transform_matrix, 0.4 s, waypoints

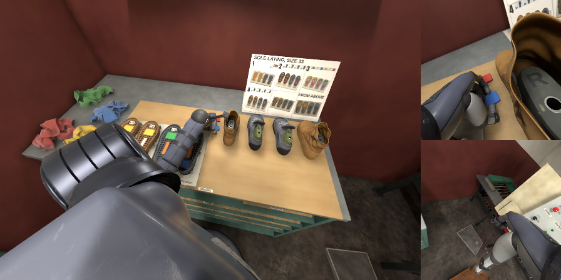R 422 -421 364, 0 0 -100, 91 -42 0, 96, tips 15 -12 123, 21 106 124, 4 106 125, -13 107 122, -28 104 102. L 512 414 8, 19 -20 -96, -74 -68 0, 13, tips 17 -26 107, 17 -65 108, 6 -44 75, -10 -40 66, -22 -39 60. Base. Head 45 53. Camera 102 52 642, 42 42 -80, 70 -71 0
right matrix: 0.425 0.905 0.001 0.422 0.905 -0.425 -0.002 -0.421 -0.001 0.002 -1.000 0.364; gripper: 0.096; thumb: 0.015 -0.012 0.123; index: 0.021 0.106 0.124; middle: 0.004 0.106 0.125; ring: -0.013 0.107 0.122; little: -0.028 0.104 0.102
left matrix: 0.650 -0.736 0.187 0.512 -0.708 -0.677 -0.203 0.414 0.276 0.000 -0.961 0.008; gripper: 0.013; thumb: 0.017 -0.026 0.107; index: 0.017 -0.065 0.108; middle: 0.006 -0.044 0.075; ring: -0.010 -0.040 0.066; little: -0.022 -0.039 0.060
base: 0.000 0.000 0.000
head: 0.780 0.932

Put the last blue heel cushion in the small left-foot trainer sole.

right matrix: 0.422 0.906 -0.001 0.423 0.906 -0.422 -0.006 -0.421 -0.006 0.002 -1.000 0.364
left matrix: 0.641 -0.745 0.182 0.511 -0.717 -0.667 -0.203 0.414 0.272 -0.001 -0.962 0.009; gripper: 0.000; thumb: 0.018 -0.030 0.105; index: 0.019 -0.061 0.106; middle: 0.006 -0.044 0.070; ring: -0.010 -0.040 0.061; little: -0.021 -0.039 0.055
